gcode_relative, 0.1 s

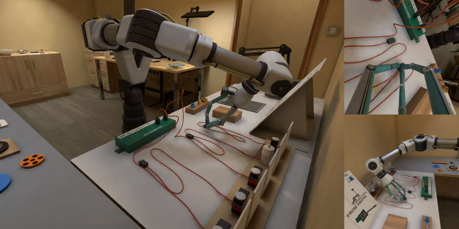R 519 -48 35, -60 -4 -80, -47 83 30, 6, tips 0 -12 199, 2 1 197, -11 9 199. Camera 822 -641 358, -58 71 -40, 77 64 1

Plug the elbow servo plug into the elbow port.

G91 G1 X-0.9 Y-0.6 Z7.8 A1.3 B-0.9 C1.5 S0.0
M100 (thumb) 0.0 4.9 -2.9
M100 (index) -6.1 -3.1 -3.0
M100 (middle) 5.8 -3.3 -3.2
